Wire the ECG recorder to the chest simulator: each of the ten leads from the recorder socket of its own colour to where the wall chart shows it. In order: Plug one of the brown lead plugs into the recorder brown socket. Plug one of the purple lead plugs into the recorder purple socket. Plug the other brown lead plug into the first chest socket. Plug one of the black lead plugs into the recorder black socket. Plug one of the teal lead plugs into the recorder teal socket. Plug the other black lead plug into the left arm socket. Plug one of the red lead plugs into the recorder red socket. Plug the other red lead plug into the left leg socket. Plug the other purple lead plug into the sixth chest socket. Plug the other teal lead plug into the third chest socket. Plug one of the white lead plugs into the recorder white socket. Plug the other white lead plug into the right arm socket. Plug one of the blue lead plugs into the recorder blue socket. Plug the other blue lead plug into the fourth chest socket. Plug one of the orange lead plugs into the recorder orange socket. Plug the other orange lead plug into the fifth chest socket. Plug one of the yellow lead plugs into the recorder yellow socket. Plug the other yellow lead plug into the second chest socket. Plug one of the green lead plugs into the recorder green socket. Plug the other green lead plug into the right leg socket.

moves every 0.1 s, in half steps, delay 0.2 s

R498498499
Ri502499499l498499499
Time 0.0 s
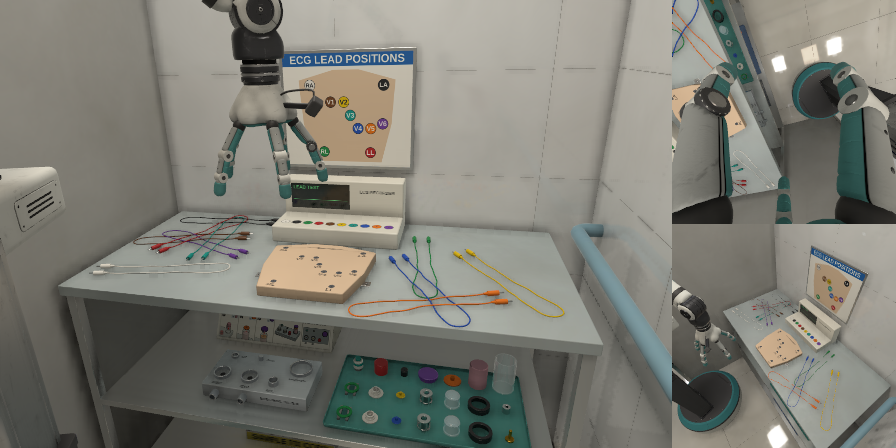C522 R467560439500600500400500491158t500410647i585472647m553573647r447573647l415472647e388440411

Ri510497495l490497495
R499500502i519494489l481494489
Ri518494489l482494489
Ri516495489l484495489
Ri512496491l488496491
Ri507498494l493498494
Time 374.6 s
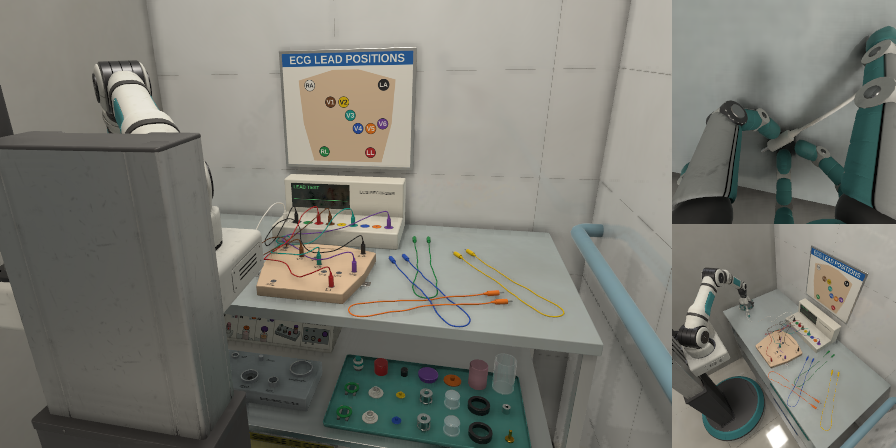C522 R346654570500600500425500433024t500480631i611464630m512517631r489516631l388464630e387526502

Rt500504498i496501504m497496498r503496498l506502505
Rt500507495i494501505m496494496r504494496l506502505
Rt500508495i494502505m495493496r505493496l506502505
Rt500507496m495494496r504494496l506502505
Ri494502505
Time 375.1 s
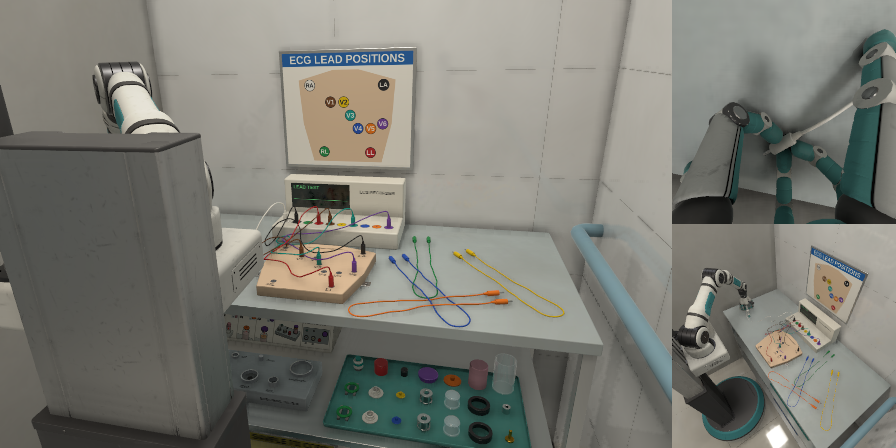C522 R346654570500600500425500433012t500486628i610464631m509512628r492511629l390464631e387526502

Rt500506498m497495498r503495498
Ri494502505l506502505
Rt500506497r504494497
Rt500507496m496494496
Ri494502505m496493496r504493495l506502505
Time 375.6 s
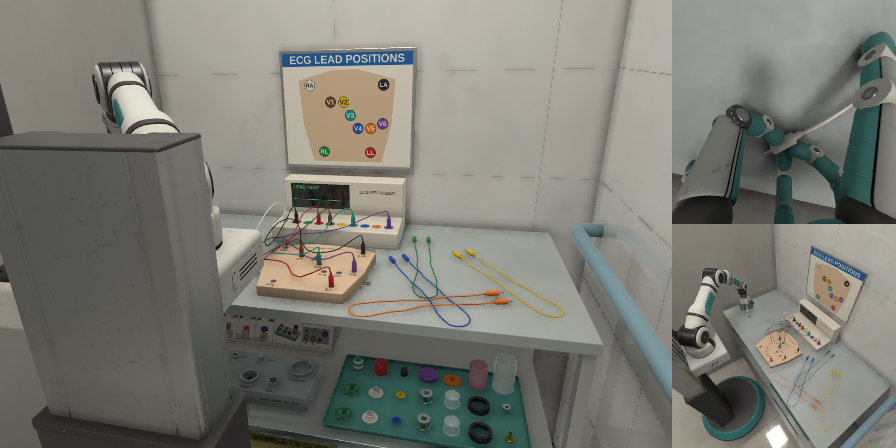C522 R346654570500600501425501433010t500487629i609465632m507511630r493510630l391465632e387526502

hold
Rt500508495m496493495r505493494
R504502495
R504488495
R504470495
R503438497499500502500i494502505m496492494r505492494l506502505
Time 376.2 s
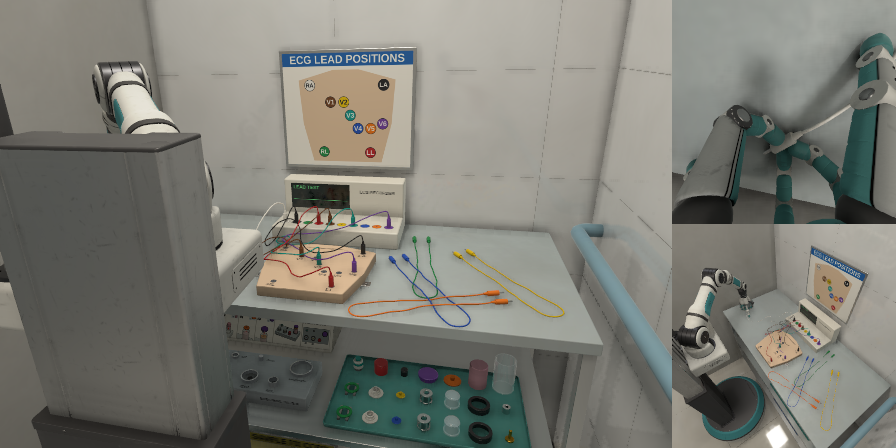C522 R346653570501600501425501433009t500487629i608465633m507511630r493510630l392465633e387525502

R501406498i494502504l506502504
R503384500500502500500i493502504l506502504
R509374505500506500500
R525376517500524500500i494501503l504501502
R543390529500544500500i493502504l504501502
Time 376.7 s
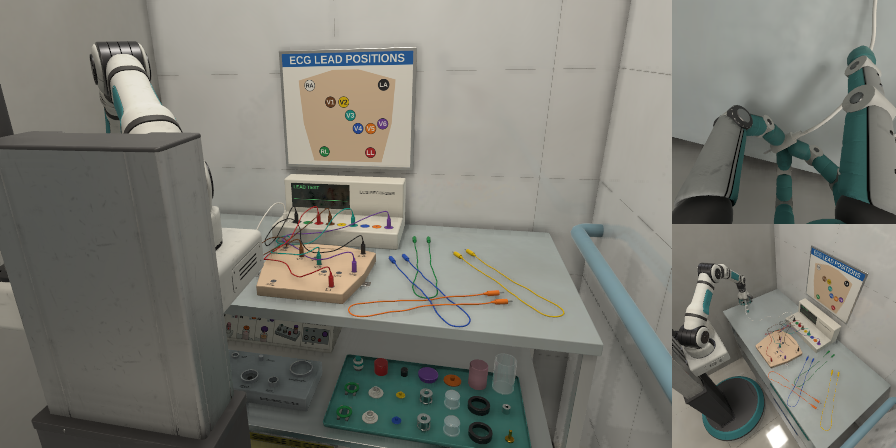C522 R347632570500600501425500434009t500487630i598469641m507510631r493510631l401468641e391511495

R563426541497564500500
R577462548497578500500i495502502l504501502
R583488553500586500500
R582498555501586498500l504501502
R582500555500586500500
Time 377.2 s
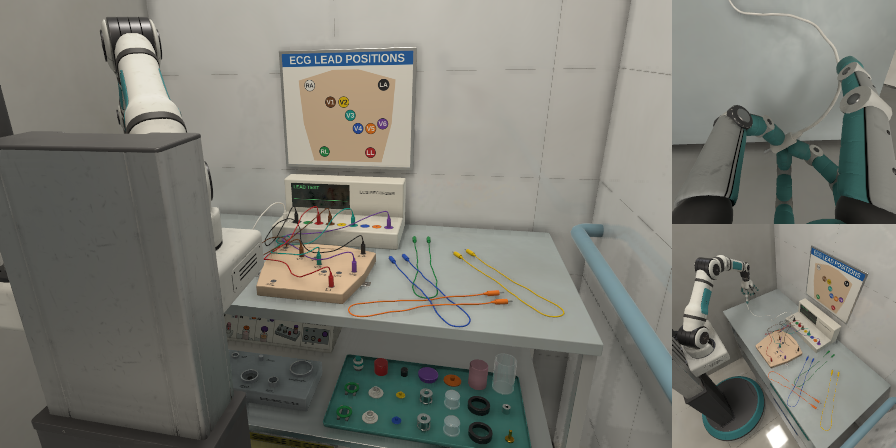C522 R361612580500600500402500482009t500487630i590471645m507510631r493510631l406470643e401507496

R583498553500586500500
R586498550500586500500l502501501
R588498552501586498500
R588498554502586501500
R590496558503584505500
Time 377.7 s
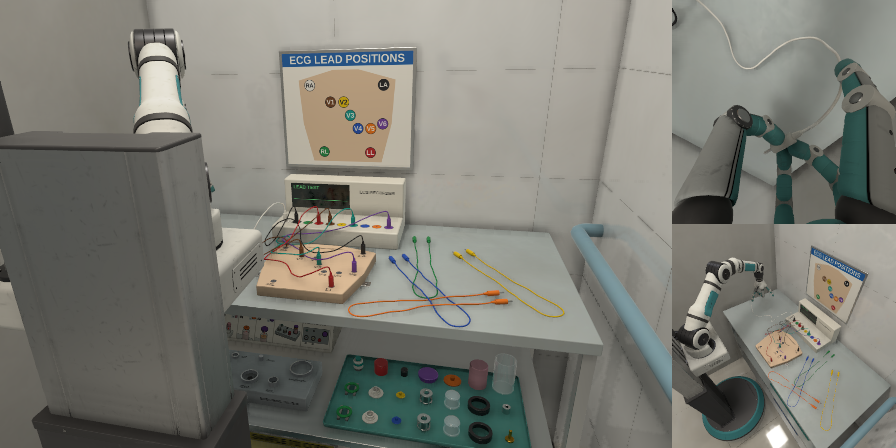C522 R384612596500600500419500558009t500487630i589471645m507510631r493510631l410471645e410513504

R595494558505574512500
R599494559510564519500
R598492558516554524500
R595490558522544527500
R591490557525540527500
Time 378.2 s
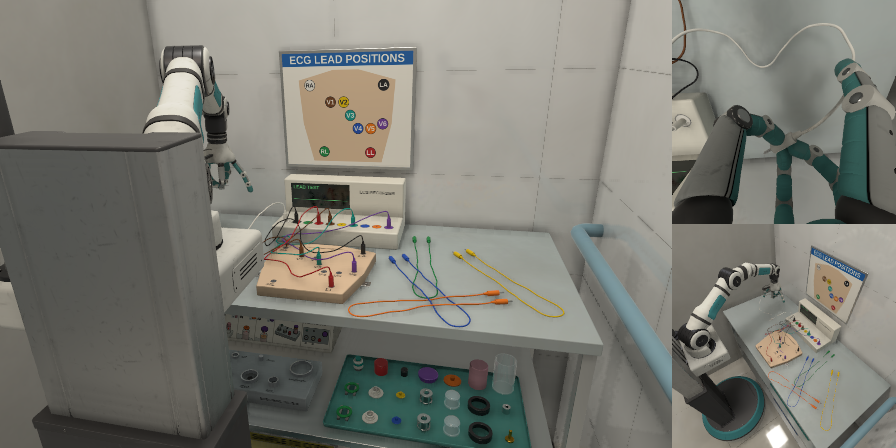C522 R408612612490599507475491596009t500487630i589471645m507510631r493510631l410471645e424520510

R592494555526540525500
R589496550526538522500
R583498542523532517500
R566500530515518510500
R550502522509508505500
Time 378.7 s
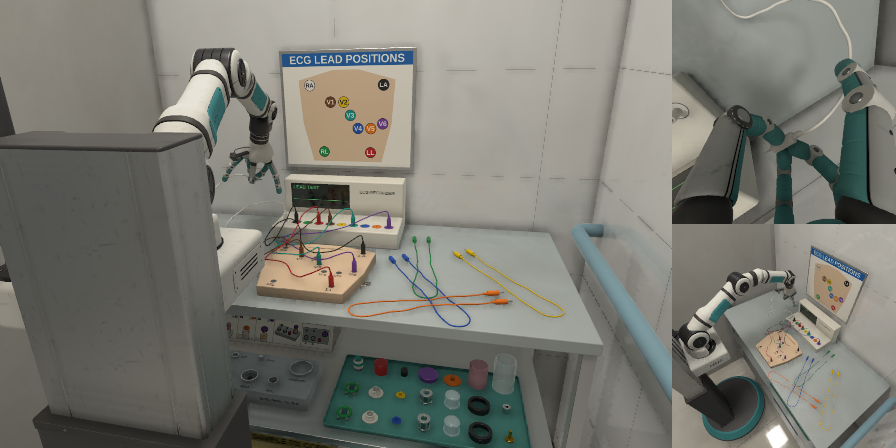C522 R432610629476591534516470594009t500487630i589471645m507510631r493510631l410471645e438521511

R528502511
hold
hold
hold
Rt500508495m497491493r504492493
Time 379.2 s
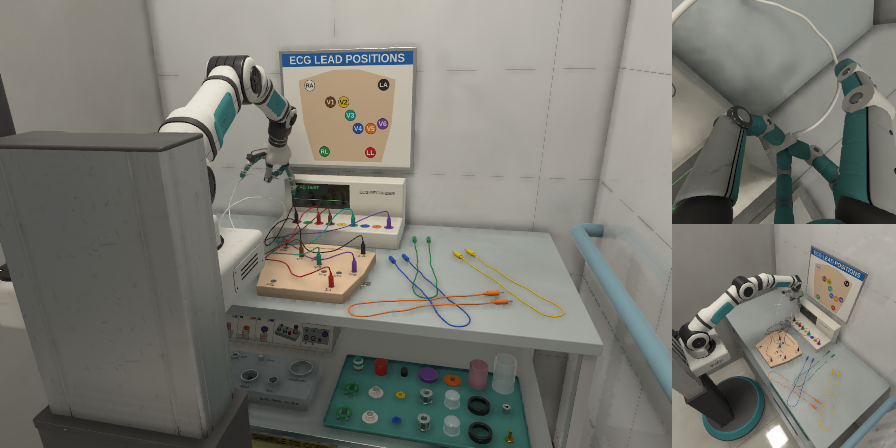C522 R440611633475588540523466591009t500487630i589471645m507510631r493510631l410471645e441524512

hold
hold
hold
hold
hold
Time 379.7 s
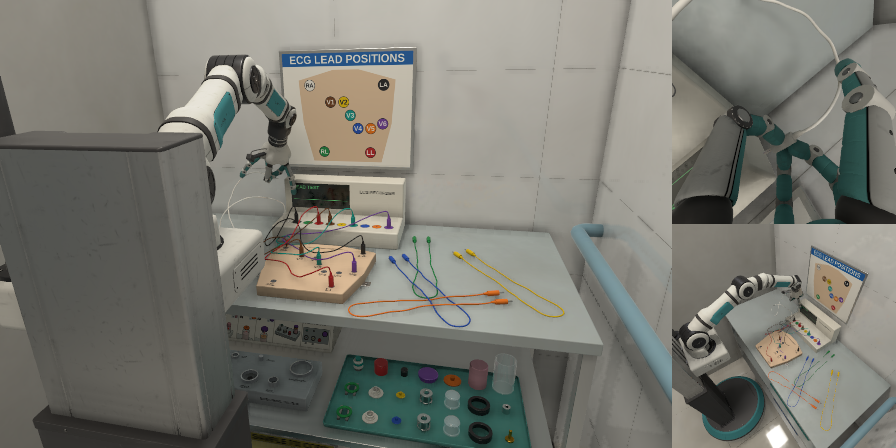C522 R440611633475588540523465591009t500487630i589471645m507510631r493510631l410471645e441524512

Ri510497494r497504499l493498496
Ri510496494l492497495
Ri510496494r495507505l491497495
Ri510496493r497502504l491497494
Ri510497493r499497502l492497494
Rt500506495i509497493r501497501l494498495
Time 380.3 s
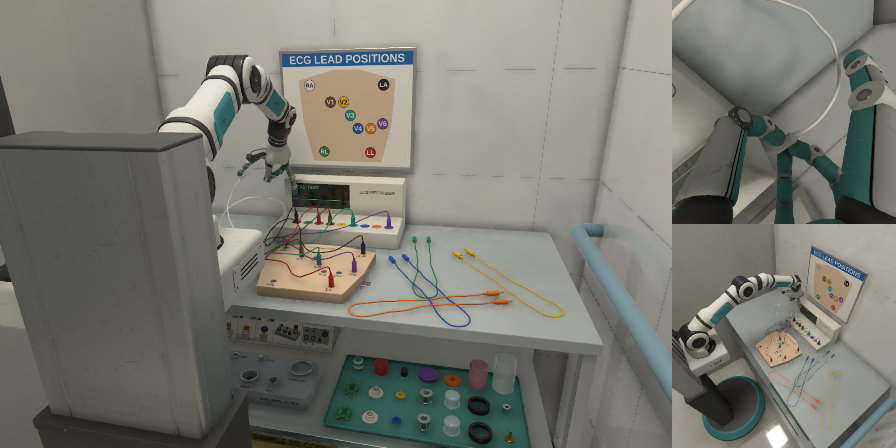C522 R440611633475588540523465591013t500488630i599468639m508511631r490515632l402468641e441524512

Ri508498493r502497501l493498494
Rm496491492r504497500l492498494
hold
hold
R512500492
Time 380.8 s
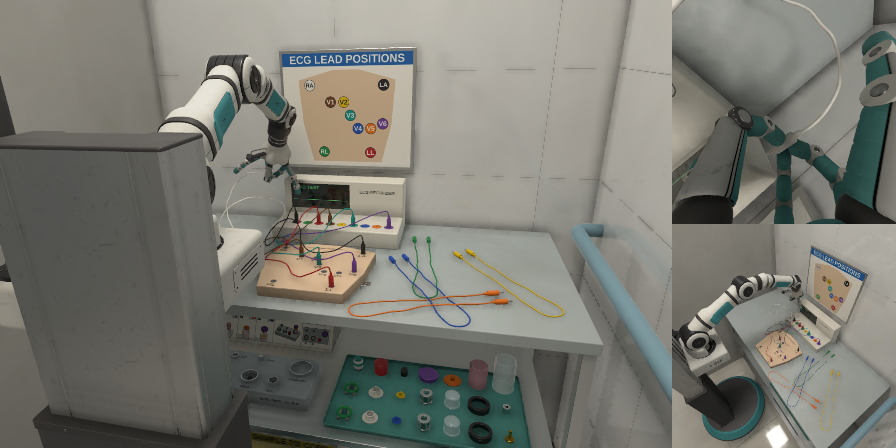C522 R440611633475588540523465591012t500488630i610465631m508511631r491514635l391465632e441524512

R520502489
R525502487498502499500
R522500487
R515496489498502493500
R511492491498504490500
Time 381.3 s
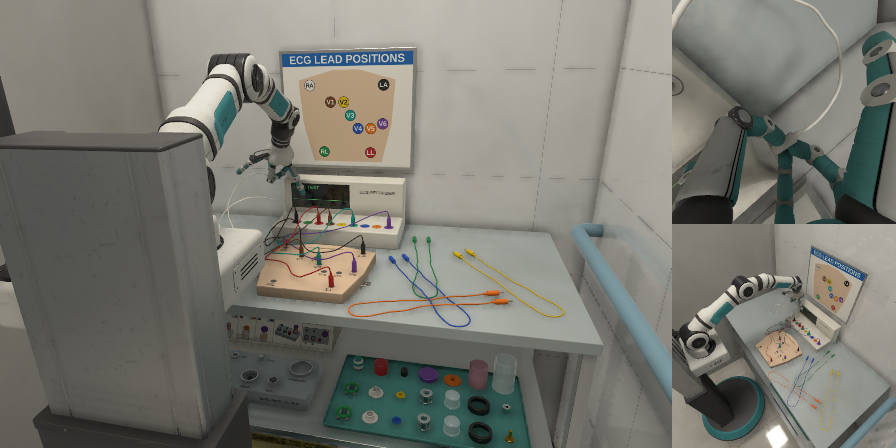C522 R444612631476589539523466591011t500488630i609465631m508511630r492514635l389464631e443523511

R507490492498504487500
R508490494496504486500
R509488492496506486500
R511488494496506489500
R511490494496504489500
